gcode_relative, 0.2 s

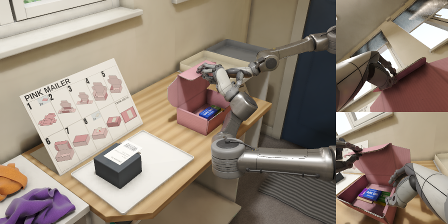R 693 -138 896, 9 75 -66, 100 -4 9, 40, tips 14 23 134, 25 79 135, 7 79 135, -10 44 72. L 752 -13 1016, 99 -9 -15, -15 1 -99, 0, tips 17 -43 134, 27 -56 135, 3 -57 134, -11 -46 60. Base. Camera 169 1100 1591, 48 -71 -52, -83 -56 0

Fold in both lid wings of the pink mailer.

T1 G91 G1 X0.1 Y0.0 Z0.8 A0.0 B0.0 C0.0 S46.2
T2 M100 (middle) -0.7 0.2 -1.0
